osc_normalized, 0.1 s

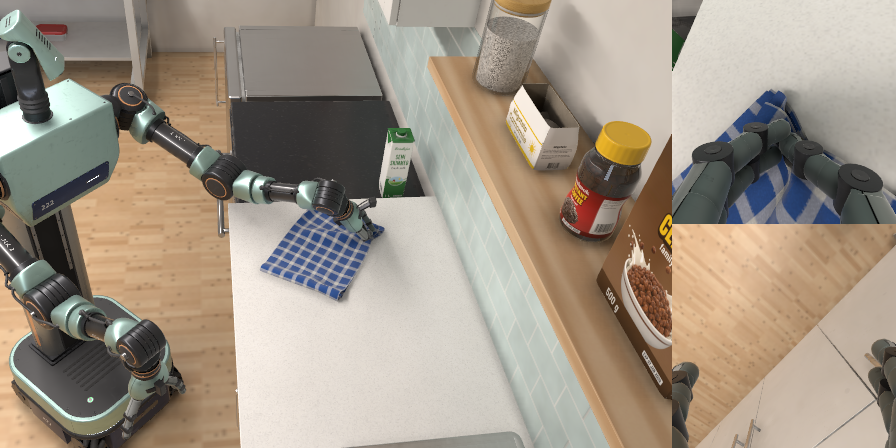R 656 -238 883, 0 0 -100, 0 100 0, 126, tips 0 -75 146, 12 74 147, -12 74 147. L 720 492 934, 22 59 -78, 77 -59 -24, 0, tips 0 5 147, 12 -3 148, -12 -9 148. Camera 1348 -702 2194, -38 62 -68, 80 59 9

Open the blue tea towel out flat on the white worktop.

[0.000, 0.000, 0.000, 0.000, 0.000, 0.000, -1.00, 0.000, 0.000, 0.000, 0.000, 0.000, 0.000, 0.000, 0.000, 0.000, 0.000, 0.000, 0.000, 0.000, 0.000, 0.000, 1.00, 0.000, -0.061, -0.034, 0.000, 0.058, -0.030, 0.000, 0.041, -0.031]
